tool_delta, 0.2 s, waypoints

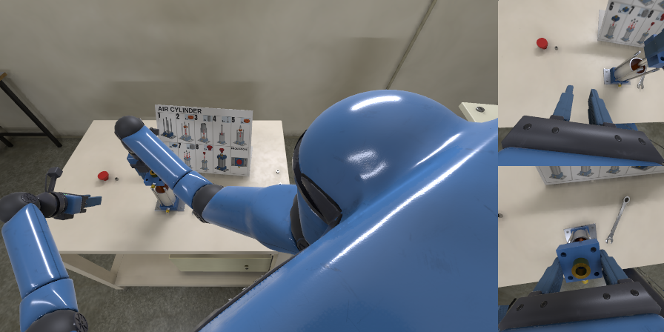R -333 668 479, 0 100 0, 100 0 0, 66. L -521 670 380, 9 82 56, 99 0 -16, 30. Base. Head -48 52. Camera 877, 0 79 62, 100 0 0

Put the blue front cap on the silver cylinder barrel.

R500500504500500500490 L500500500 B500500500 E500500
